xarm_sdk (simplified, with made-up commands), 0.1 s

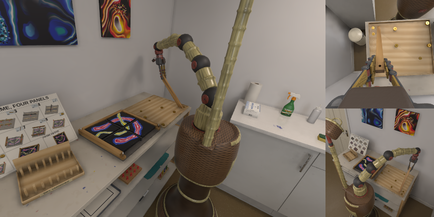R 603 -403 1121, -31 1 -95, 2 100 1, 24. Base. Camera -106 883 1515, 41 -79 -45, -86 -51 10
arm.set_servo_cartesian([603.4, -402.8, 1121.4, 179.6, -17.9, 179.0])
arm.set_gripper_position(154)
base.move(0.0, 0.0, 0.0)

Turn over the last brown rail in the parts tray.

arm.set_servo_cartesian([639.2, -402.2, 1071.2, 179.8, -7.9, 179.0])
arm.set_gripper_position(138)
base.move(0.0, -0.1, 0.0)
